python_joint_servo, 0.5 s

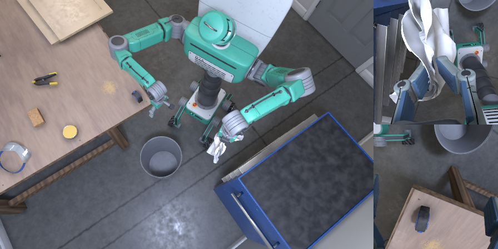R joints 101 28 93 103 -79 -96 -4, 465 -117 973, -1 0 -100, 98 -17 -1, 114. L joints 155 22 36 79 -32 -90 33, 503 268 1199, 0 0 -100, 9 -100 0, 5. Torso joints 237. Base. Camera 860 240 2225, -30 -13 -95, -53 85 5
right.servo_j([1.760, 0.483, 1.627, 1.801, -1.374, -1.677, -0.064])
right.gripper.move(0.114)
left.servo_j([2.700, 0.391, 0.621, 1.381, -0.554, -1.579, 0.568])
left.gripper.move(0.005)
torso.move(0.237)
base.move(0.000, 0.000, 0.000)

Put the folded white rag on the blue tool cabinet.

right.servo_j([1.759, 0.493, 1.628, 1.809, -1.376, -1.674, -0.066])
left.servo_j([2.700, 0.382, 0.623, 1.378, -0.551, -1.581, 0.574])
left.gripper.move(0.000)
base.move(0.000, 0.114, 0.271)
